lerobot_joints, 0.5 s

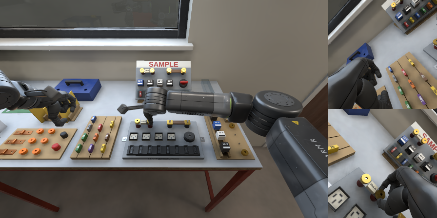R joints 88 12 -91 93 50 -74 72, 514 68 57, 0 0 -100, 97 25 0, 7, tips 10 32 123, 16 63 125, 7 44 69, -10 40 61, -21 40 55. L joints 89 79 -72 124 71 -75 45, 433 334 163, 0 0 -100, -100 1 0, 19, tips 17 -23 107, 17 -71 108, 6 -43 74, -10 -40 66, -21 -39 60. Torso joints 276. Base. Head 0 40. Camera 105 3 511, 73 0 -68, 0 -100 0
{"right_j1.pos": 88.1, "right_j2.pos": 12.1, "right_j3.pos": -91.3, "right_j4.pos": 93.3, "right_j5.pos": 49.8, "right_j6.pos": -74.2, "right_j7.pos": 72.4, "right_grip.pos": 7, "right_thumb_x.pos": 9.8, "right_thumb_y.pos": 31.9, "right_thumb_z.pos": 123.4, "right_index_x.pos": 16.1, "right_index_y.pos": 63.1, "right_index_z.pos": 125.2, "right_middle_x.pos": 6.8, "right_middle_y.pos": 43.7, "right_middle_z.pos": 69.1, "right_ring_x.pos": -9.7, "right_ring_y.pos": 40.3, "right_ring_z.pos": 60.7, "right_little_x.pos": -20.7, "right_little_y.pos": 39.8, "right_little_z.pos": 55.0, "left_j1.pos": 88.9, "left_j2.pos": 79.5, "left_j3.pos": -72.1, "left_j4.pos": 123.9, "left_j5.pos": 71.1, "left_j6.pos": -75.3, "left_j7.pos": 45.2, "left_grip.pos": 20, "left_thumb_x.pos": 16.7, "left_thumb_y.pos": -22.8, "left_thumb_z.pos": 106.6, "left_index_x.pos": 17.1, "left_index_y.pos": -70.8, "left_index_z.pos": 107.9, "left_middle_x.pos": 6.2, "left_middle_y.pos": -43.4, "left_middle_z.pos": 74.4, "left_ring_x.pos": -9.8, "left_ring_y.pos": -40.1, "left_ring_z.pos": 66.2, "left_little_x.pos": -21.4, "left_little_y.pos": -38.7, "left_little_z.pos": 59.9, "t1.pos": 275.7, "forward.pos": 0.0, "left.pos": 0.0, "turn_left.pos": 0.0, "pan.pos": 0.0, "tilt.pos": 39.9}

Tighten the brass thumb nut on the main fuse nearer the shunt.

{"right_j1.pos": 87.7, "right_j2.pos": 6.3, "right_j3.pos": -91.0, "right_j4.pos": 89.7, "right_j5.pos": 47.6, "right_j6.pos": -88.0, "right_j7.pos": 91.1, "right_grip.pos": 0, "right_thumb_x.pos": 21.8, "right_thumb_y.pos": 61.3, "right_thumb_z.pos": 110.9, "right_index_x.pos": 21.1, "right_index_y.pos": 32.9, "right_index_z.pos": 111.3, "right_middle_x.pos": 6.8, "right_middle_y.pos": 43.8, "right_middle_z.pos": 64.4, "right_ring_x.pos": -9.7, "right_ring_y.pos": 40.8, "right_ring_z.pos": 58.0, "right_little_x.pos": -21.0, "right_little_y.pos": 40.5, "right_little_z.pos": 52.6, "left_j1.pos": 89.0, "left_j2.pos": 79.4, "left_j3.pos": -72.1, "left_j4.pos": 124.2, "left_j5.pos": 70.9, "left_j6.pos": -75.5, "left_j7.pos": 45.6, "left_grip.pos": 20, "left_thumb_x.pos": 16.7, "left_thumb_y.pos": -22.6, "left_thumb_z.pos": 106.6, "left_index_x.pos": 16.7, "left_index_y.pos": -70.1, "left_index_z.pos": 107.9, "left_middle_x.pos": 6.3, "left_middle_y.pos": -43.5, "left_middle_z.pos": 73.8, "left_ring_x.pos": -9.9, "left_ring_y.pos": -40.1, "left_ring_z.pos": 65.9, "left_little_x.pos": -21.2, "left_little_y.pos": -38.7, "left_little_z.pos": 59.9, "t1.pos": 276.4, "forward.pos": -0.2, "left.pos": -0.1, "turn_left.pos": 0.0, "pan.pos": 0.0, "tilt.pos": 39.9}
